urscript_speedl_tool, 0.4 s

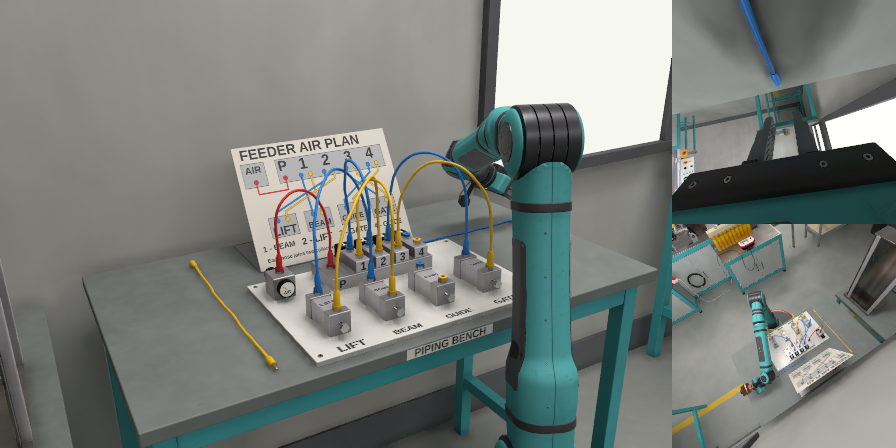R 466 549 1656, 72 58 38, -47 0 88, 26. Camera 623, -1 35 94, 100 3 0

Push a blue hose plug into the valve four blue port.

speedl(in_tool([0.087, -0.001, 0.059, -0.02, 0.00, -0.02]), a=5)
rq_move(196)
